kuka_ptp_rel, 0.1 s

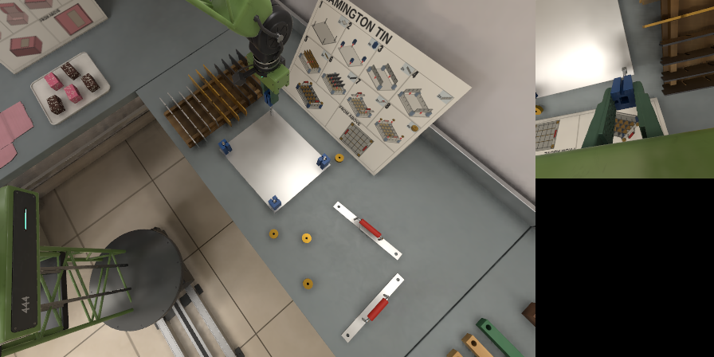R joints -19 51 93 0 36 -4, 886 278 953, 0 0 -100, -37 93 0, 25. Torso joints 755. Base. Camera 778 -158 1556, 3 32 -95, 95 -32 -7

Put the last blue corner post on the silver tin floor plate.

PTP_REL {A1 0.00, A2 0.05, A3 0.07, A4 -0.01, A5 -0.12, A6 0.01}
GRIP(16.6)
